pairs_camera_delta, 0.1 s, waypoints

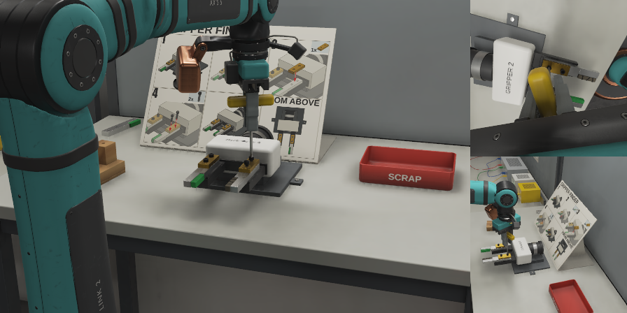R 29 -62 1320, 2 94 33, 15 33 -93, 17. Base. Camera 536, -2 -94 -34

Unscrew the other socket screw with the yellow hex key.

position x=+0 y=-6 z=-1 rotation rx=-0.3 ry=-15.1 rz=-5.3 grip=-17 | base forward=+0 left=+0 turn_left=+0.0
